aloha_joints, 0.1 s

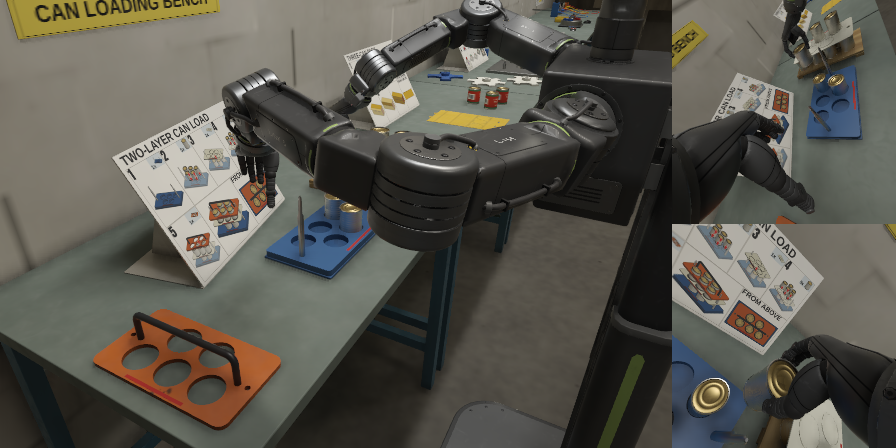R joints 110 25 -116 95 69 -59 79, 595 -59 188, 0 0 -100, 100 3 0, 47, tips 13 9 105, 21 68 105, 5 69 105, -9 34 48, -18 34 44. L joints 108 76 -101 101 111 -61 -26, 502 325 241, 0 0 -100, -67 74 0, 81, tips 13 10 103, 18 -89 104, 3 -90 105, -11 -90 102, -24 -88 86. Torso joints 754. Base. Camera 28 911 587, 44 -76 -49, -87 -50 -1
[1.876, 1.330, -1.757, 1.771, 1.932, -1.072, -0.458, 1.00, 0.013, 0.010, 0.103, 0.018, -0.089, 0.104, 0.003, -0.090, 0.105, -0.011, -0.090, 0.102, -0.024, -0.088, 0.086, 1.912, 0.429, -2.020, 1.662, 1.196, -1.028, 1.371, 0.58, 0.013, 0.009, 0.105, 0.021, 0.068, 0.105, 0.005, 0.069, 0.105, -0.009, 0.034, 0.048, -0.018, 0.034, 0.044, 0.754, 0.000, 0.000, 0.000]

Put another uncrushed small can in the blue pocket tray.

[1.876, 1.331, -1.758, 1.773, 1.932, -1.070, -0.459, 1.00, 0.013, 0.010, 0.103, 0.018, -0.089, 0.104, 0.003, -0.089, 0.105, -0.011, -0.090, 0.102, -0.024, -0.088, 0.086, 1.875, 0.220, -1.996, 1.568, 1.188, -1.163, 1.609, 0.40, 0.015, 0.043, 0.095, 0.019, 0.051, 0.102, 0.005, 0.050, 0.100, -0.009, 0.034, 0.048, -0.017, 0.034, 0.044, 0.755, 0.000, 0.000, 0.000]
